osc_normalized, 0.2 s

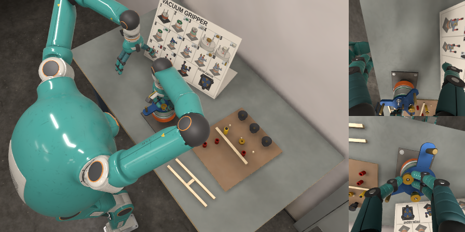R 385 -27 150, 0 0 -100, -31 95 0, 17, tips 0 -17 145, 12 17 146, -12 17 146. L 384 218 163, -1 0 -100, 100 9 -1, 126, tips 0 84 140, 12 -83 141, -12 -83 141. Base. Camera 63 -672 1284, 25 44 -86, 87 -50 0

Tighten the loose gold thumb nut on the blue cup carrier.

[0.000, 0.000, 0.000, 0.000, 0.000, 0.000, 0.71, 0.000, -0.077, 0.025, 0.000, 0.056, 0.014, 0.000, 0.059, 0.019, 0.000, 0.000, 0.000, 0.000, 0.000, 0.000, -1.00, 0.000, 0.000, 0.000, 0.000, 0.000, 0.000, 0.000, 0.000, 0.000, 0.000, 0.000, 0.000]
